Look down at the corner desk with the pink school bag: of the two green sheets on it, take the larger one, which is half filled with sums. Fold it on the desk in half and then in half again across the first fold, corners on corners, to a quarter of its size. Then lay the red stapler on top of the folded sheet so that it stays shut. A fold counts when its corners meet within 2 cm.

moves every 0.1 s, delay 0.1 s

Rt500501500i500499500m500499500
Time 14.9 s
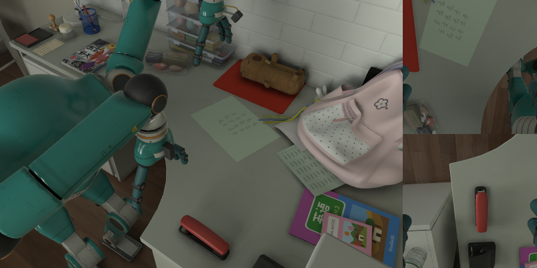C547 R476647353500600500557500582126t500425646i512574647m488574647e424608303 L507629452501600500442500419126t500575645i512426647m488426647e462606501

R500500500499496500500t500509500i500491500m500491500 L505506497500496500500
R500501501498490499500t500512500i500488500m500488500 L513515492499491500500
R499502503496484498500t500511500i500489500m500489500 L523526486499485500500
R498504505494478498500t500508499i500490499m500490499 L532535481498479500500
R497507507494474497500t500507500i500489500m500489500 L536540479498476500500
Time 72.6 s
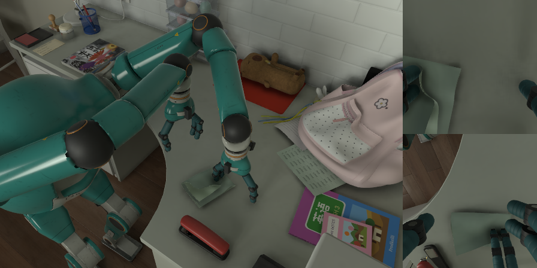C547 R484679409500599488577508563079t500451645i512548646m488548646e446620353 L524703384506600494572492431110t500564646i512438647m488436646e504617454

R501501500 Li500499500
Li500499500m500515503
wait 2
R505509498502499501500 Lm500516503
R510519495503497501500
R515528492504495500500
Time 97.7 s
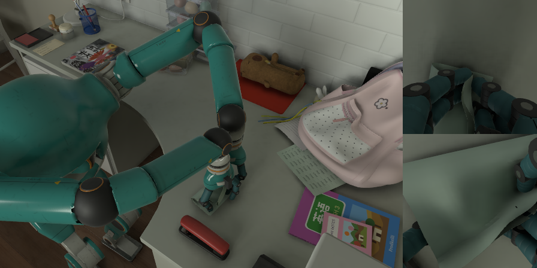C547 R512705374506600495579498562056t500463646i512537647m488536647e450638332 L521703390504599489587491452000t500510647i512494647m488493647e504621466

R500501501 L506511500t500502498i500495499m500496499
R500494500 L507510499t500500499i500498500m500499500
R501486494501497500500t500499500i500495500 L507509499t500508499i500489501m500492500
R503479485502496501500t500498499i500496499m500502500 L505508500t500504500i500492502m500496502
R504474481502496502500t500490499i500505499m500510500 L505508500t500509500i500483502m500489501
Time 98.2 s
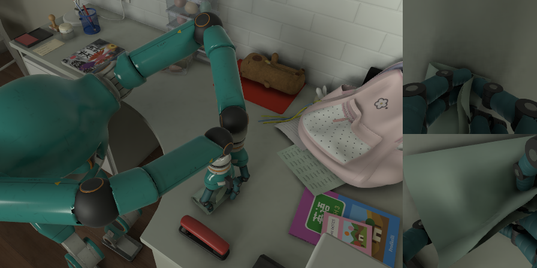C547 R512703374506600495579499562057t500463646i512538647m488536647e450637331 L522704390504599489587491452002t500511645i512493645m488490645e504622465

R503472482501496501500t500489499i500510499m500512500e496485493 L504507501t500503500i500486503m500492502
R500472491501496501500t500491500i500512500e495483496 L504507501t500507500i500480502m500486501
R495472499502496502500t500495500 L503507501t500503500i500483503m500490502
R489476507502496502500 L503507501t500507500i500478503m500485502
R483482513501497502500 L502507501t500504500
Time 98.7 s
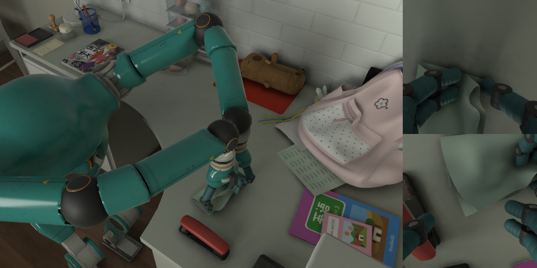C547 R512687367503600499573499568078t500452645i512547647m488547647e447630328 L524704389505599489588491453023t500521645i512482644m488479645e505621463

R479488518501497502500 L501507501t500507500i500477503m500484502
R478495520501497501500 L501508502t500504500m500487502
R478500521e497494497 L501508501t500506500i500478502m500485501
R479503523500498501500e498493503 L501508501i500480502
R481505524500498501500 L501508502t500506500i500478502m500486501
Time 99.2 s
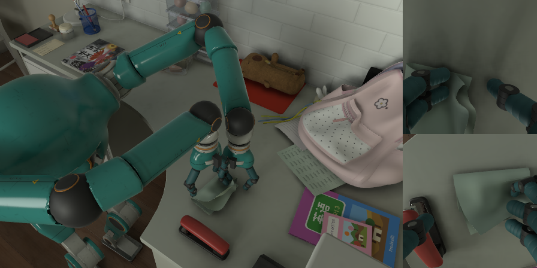C547 R501682376501600501570499572080t500451645i512548647m488548647e445626325 L526703388504599490588491453042t500528645i512470645m488468646e505621462

R484508525 L502508502t500505500
R488514524500499500500 L502509501t500506500i500481501m500489501
R493520522 L501509501t500505500i500482501m500491501
R497520517 L501509501t500505500i500483501
R500516511 L502509501t500506500i500484501m500493500
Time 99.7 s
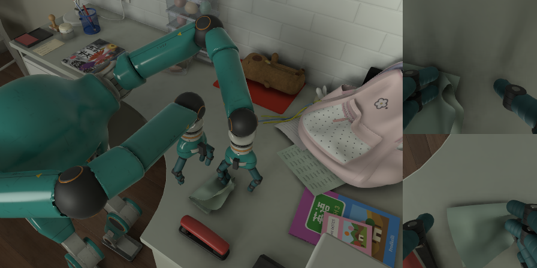C547 R493688389501600500568499574080t500451645i512548647m488548647e447626330 L527703387504599490588492452062t500536645i512457645m488456646e505621461

R501509506
R501503502 L501509502t500506500i500486500m500495500
L502509501i500488500m500497500
L502509501t500506500i500488500m500497500
L502509501m500499500
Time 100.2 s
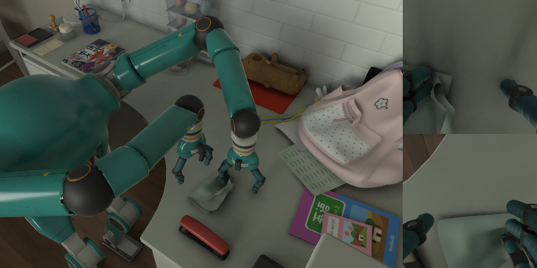C547 R493692393501600500568499573080t500451645i512548647m488548647e448629332 L529703386503599490588493452077t500544646i512449646m488449646e505621459

L502508501t500505500i500489501m500499500
L502508501t500504500
L502508501t500505500i500490501m500498500
L502508501t500504500
L502508501t500505500i500491500m500498500
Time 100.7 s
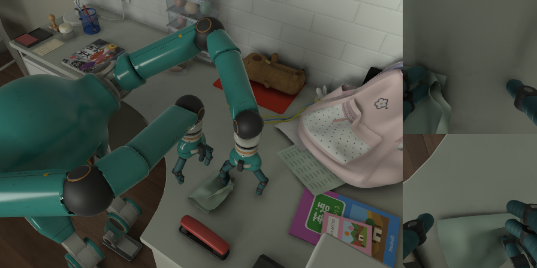C547 R493692393501600500568499573080t500451645i512548647m488548647e448629332 L530703385503600491588493452087t500549646i512444646m488446646e505622458

L502509501t500504500m500498500
L502508501t500505500i500493500m500498500
L502508501t500504500i500493500m500497500
L503508501i500495500
Lt500502500i500497500
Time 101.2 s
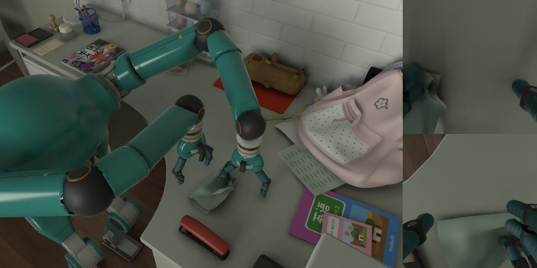C547 R493692393501600500568499573080t500451645i512548647m488548647e448629332 L531703385503600491588493452099t500556646i512438646m488441646e506622457

Li500499500m500501501
Li500501501m500502501
Li500502501m500503501
Li500504501m500504501
R501500498501501499500t500502500i500499500 Li500505501m500504501
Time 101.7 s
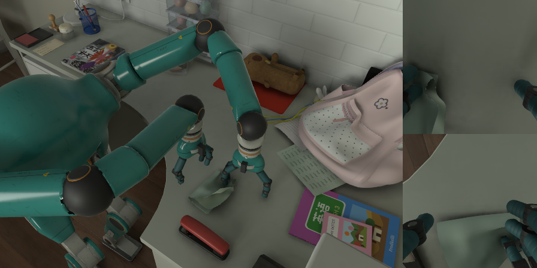C547 R493692393501600500568499573080t500451645i512548647m488548647e448629332 L532703384503600491588493452104t500559646i512436646m488439646e506622456

R503499492504502497500t500507500i500495500m500495500 Li500506502m500505501
R505497485507504493500t500503500i500498500m500498500e492495472 Li500506502
R506497480509507490500t500504500i500497500m500496500 Li500507502
R507498478511508488500t500513499i500489500m500489500 Li500508502m500505501
R507499478512508488500t500502500i500498500m500498500 Li500509502m500505500
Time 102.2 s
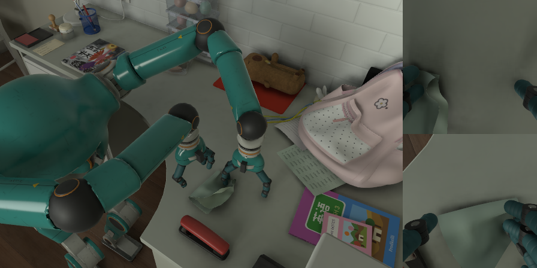C547 R494691387511599509572486568073t500455645i512545647m488545647e445627321 L532703385502600491588494453103t500559646i512438646m488441647e506621456

R508500479511509488500t500498500 Li500509502m500505500
R508501482510509487500 Li500510502m500505500
R508504484510508486500
R507507485510508486500 Li500511503m500505501
R508511487509508486500e486512477 Li500511503
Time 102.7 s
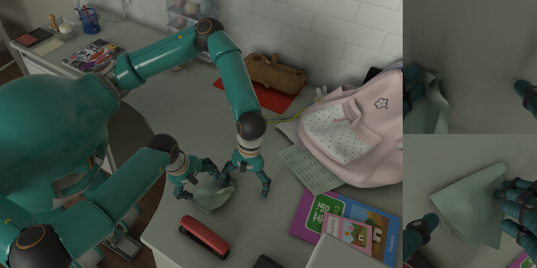C547 R499691377538589524574455550069t500457645i512543647m488543647e435630301 L532703385502600491588494453101t500559646i512439646m488442646e506622456

R510517491509507485500e490518481 Li500512503
R511518497508505487500e495522487 Le500500502
R510512503 Li500513502
R508506509501498498500
R507501513500495499500 Li500513502m500503501
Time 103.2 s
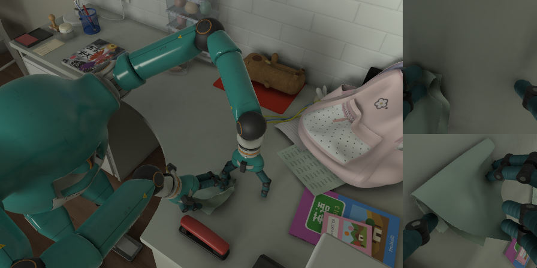C547 R504697374559575531566433535070t500456645i512543647m488543647e431639293 L531703385502600491588494452100t500559646i512440646m488444647e506621456

R505501511500495500500
R504501506500497500500 Lm500502501
R502501502 Lm500502500
Lm500501500
hold
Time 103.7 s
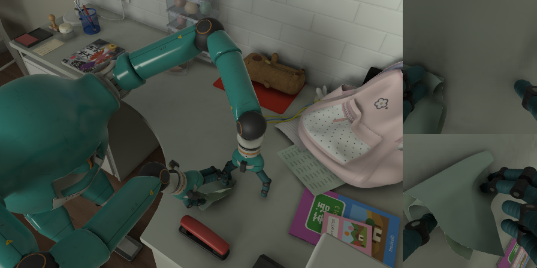C547 R506697378557574534563433539070t500455645i512543647m488543647e433639296 L532703385502600491588494452098t500559646i512443646m488444647e506621456

Rt500501501 Li500510503
R500501499
R495499493 Lm500500499
R490496488500499501500
R486487493497495503500 Lm500499500
R483478504494491504500 Lm500498500
R486479516490490502500t500500499e504470516
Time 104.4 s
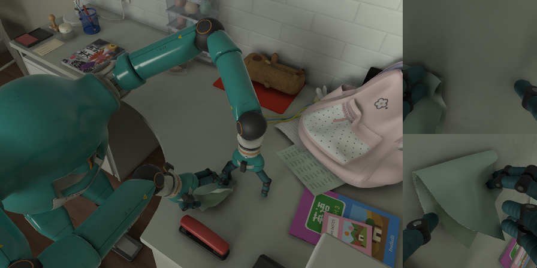C547 R501695375555576535563435542069t500456646i512543647m488543647e430637292 L532703385502600492588494452098t500559646i512443647m488444646e506621456

R492485524487491500500
R498492529485491499500 Li500510502
R503495531485491499500
R508499531486490499500
R512501531487489500500
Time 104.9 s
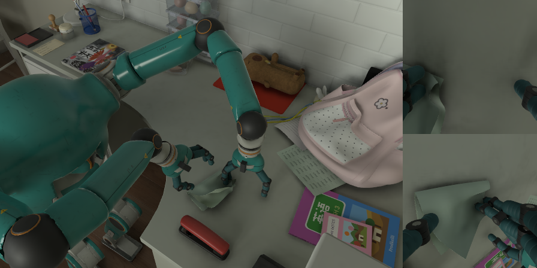C547 R497687388549583525554448567069t500456645i512543647m488543647e437624307 L532703385502600492588494452099t500559646i512443647m488442646e506621456

R515503531487490501500
R517504530487490500500e515497547
R519505527487488501500 Li500509502
R521507522488488502500
R523511518490489502500 L502508500
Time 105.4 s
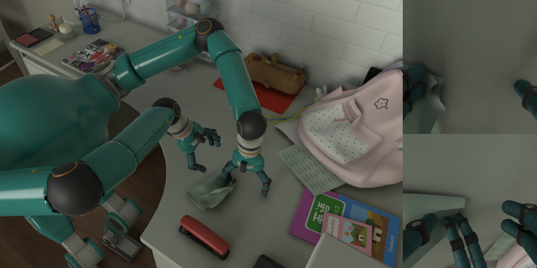C547 R505689404544589513538468587069t500456645i512543647m488543647e446623331 L532703385502600491588494452099t500558646i512443647m488442646e506621456

R524514514492491501500
R521514508495495500500
R515513502498498500500
R509508499
R504503499
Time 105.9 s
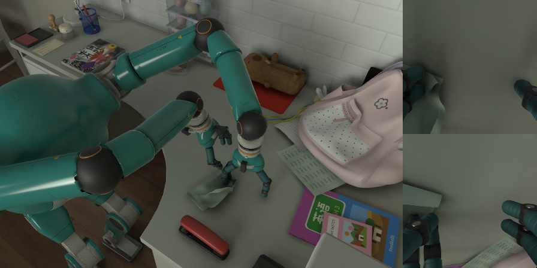C547 R515695410540591507526481594069t500456645i512543647m488543647e450631345 L532703385502600491588494452099t500558646i512442647m488442646e506621456

Li500509501
hold
R501501499
R502505497
R502510494
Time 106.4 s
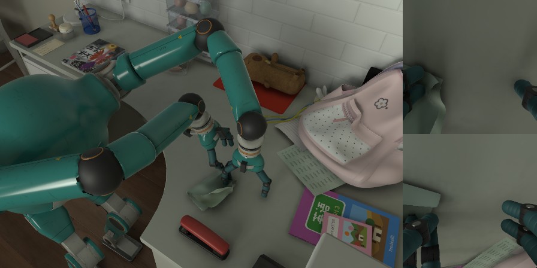C547 R516696410541591508526480595069t500456645i512543647m488543647e450631345 L532703385502600491588494452099t500558646i512442646m488442646e506621456

R502512494
R503511497e500502499 Lm500501501
R503508499 Li500510503
R501506500
R499505502
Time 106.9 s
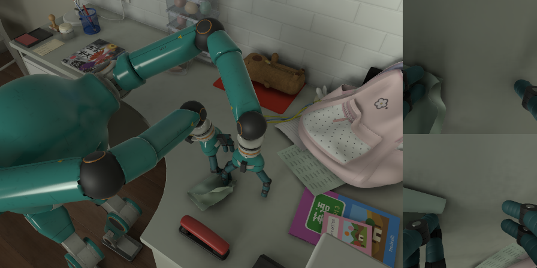C547 R517701408541591507526481595069t500456645i512543647m488543647e450633344 L532703385502600491588494452099t500558646i512442646m488442647e506621456

R496504504t500499501
R493503507
R490503509 Lm500502500
R488503512
R487502513
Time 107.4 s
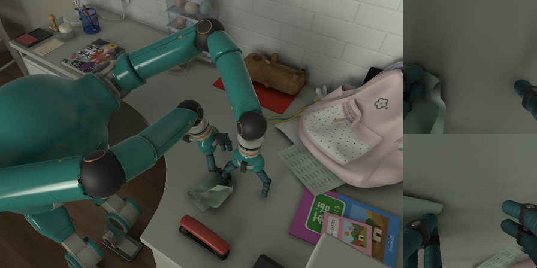C547 R515702409541591507526481595071t500455646i512543647m488543647e450633345 L532703385502600491588494452100t500559646i512441647m488441647e506621456

R488503511 Li500512502m500503500
R489502510 Li500513502
R491502508t500503499 Li500516502
Li500519503m500504500
Rt500505499 Li500521503
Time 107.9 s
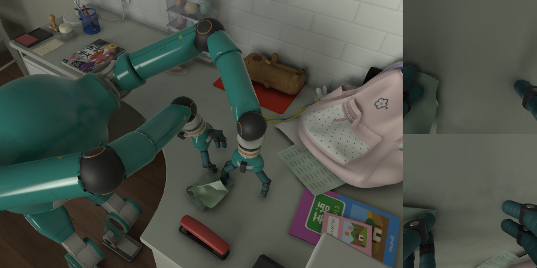C547 R511702413542591507525481595073t500453646i512543647m488543647e450632346 L531703385502600492588495452104t500559646i512435645m488440646e506621456

Li500523503m500506501
Rt500506500 Li500524503
Rt500506500 Li500526503
R497499504t500507500 Li500527503
R498497503 Li500528502m500505501
R497497504t500507500 Li500529502
R495498505t500507499 Li500530502
Li500529502
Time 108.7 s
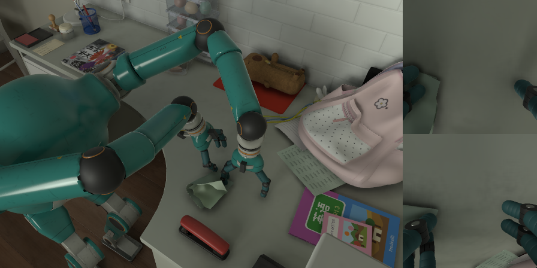C547 R511701413541591507525481595071t500455646i512543647m488543647e450632346 L531703385501600492588495452102t500559646i512438645m488442646e506621456

Rt500507499 Li500530502m500505501
Li500531502
Lm500505501
L504506499i500532501
hold
R498503503t500506500 Li500533501
R499506502
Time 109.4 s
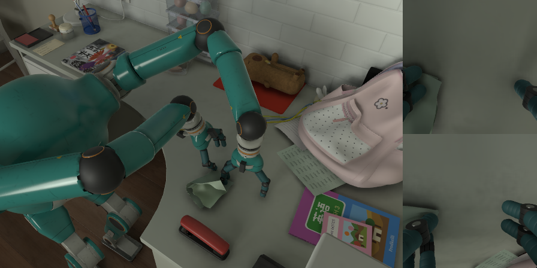C547 R511701413541591507525481595070t500456645i512543647m488543647e450632346 L531703385501600492588495452100t500559646i512441646m488443647e506621456

R499508501
R499509502 Li500531501
R499509502
Rt500503500 Lm500501501
hold
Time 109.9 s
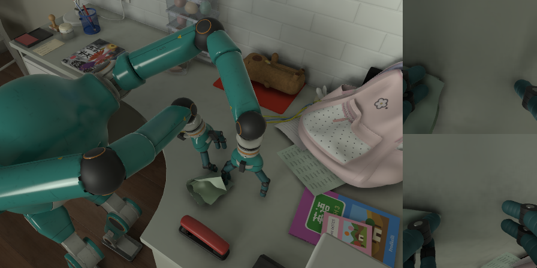C547 R511703413541591506526482595067t500459645i512543647m488543647e450633346 L531703385502600492588495452097t500559646i512444647m488445647e506621456

R499507503t500502500
Rt500501500 Li500528501m500499500
Li500527501
Rt500500501 Li500526501m500498499
Lm500497499
Rt500499501 Li500525501m500496499
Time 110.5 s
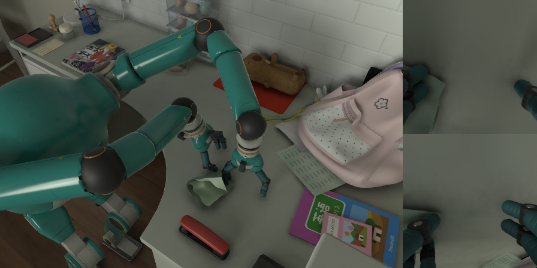C547 R511703413541591506526482595067t500458645i512543647m488543647e450633347 L531703385502600492588495453096t500559646i512445647m488445647e506621456

Li500524501
Rt500499501 Lm500497499
Rt500498501 Li500523501
hold
Li500522501
Rt500497500
Li500521501
hold
Li500520502m500500501
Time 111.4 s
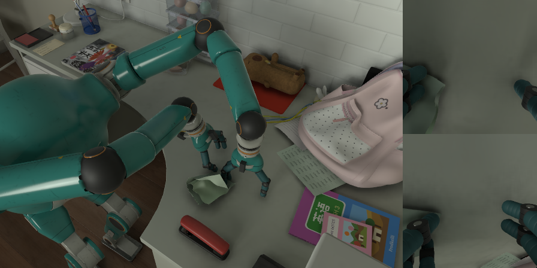C547 R511703413541591506526482595068t500457645i512543647m488543647e450633347 L531703385502600492588494453098t500558646i512445647m488441646e506621456

Rt500497501
Li500519502m500501501
Rt500496501
Li500519501
Li500518501m500502500
hold
Rt500496500
Li500517502m500502500
hold
Rt500496500 Li500516502
hold
Rt500495501
Li500516502
Li500515502
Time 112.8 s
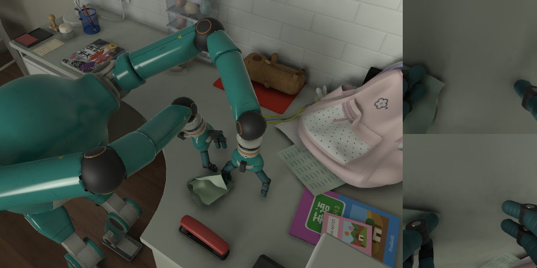C547 R511703413541591506525482595069t500456645i512543647m488543647e450633347 L531703385502600492588494452098t500559646i512444647m488442646e506621456

hold
hold
Li500514502
Rt500495500
hold
hold
Li500513502
hold
hold
Li500513501
hold
Li500512501m500502501
hold
hold
Li500512502
Lm500502500
hold
Li500511502
hold
Rt500495501
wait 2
R500504500
R501500498e499497496 Li500511503
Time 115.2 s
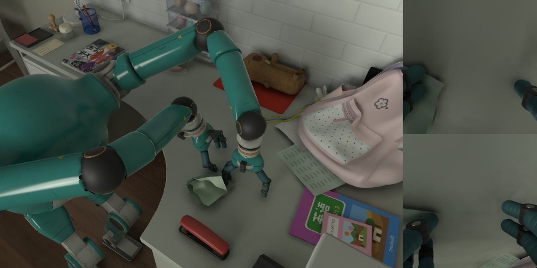C547 R511703413541591506526482595070t500456646i512543647m488543647e450633347 L531703385502600491588494452099t500559646i512443646m488443647e506621456

R504496497 Li500510503
R507493496t500497500
R507490498t500499499 Lm500501500
R505487500t500500499
R503491501t500502499 Li500511502
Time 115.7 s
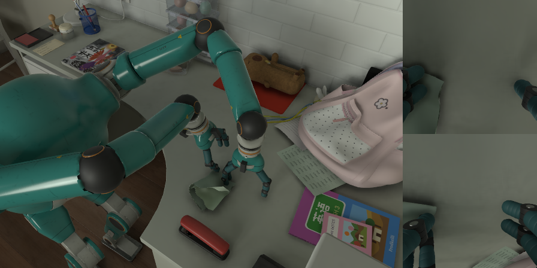C547 R513699412540591507526481595074t500452646i512543647m488543647e450632346 L532703385502600491588494452098t500559646i512443647m488444647e506621456

Rt500504500
R501500500 Lm500500499
R501500500 Lm500499500
hold
Li500510501
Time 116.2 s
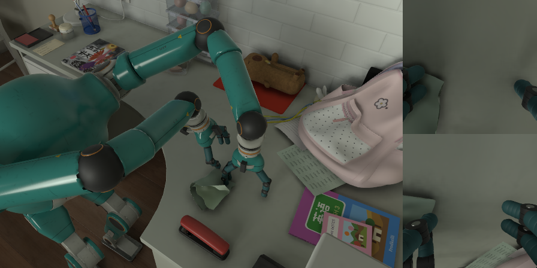C547 R514697413541591508526480595070t500455646i512543647m488543647e450631346 L532703385502600491588494452098t500559646i512443647m488443646e506621456

hold
R500500500t500496500i500505500m500505500
R498498497500503503500t500488500i500513500m500513500
R495495493500506507500t500486500i500514500m500515500
R492492490499508511500i500511500m500511500
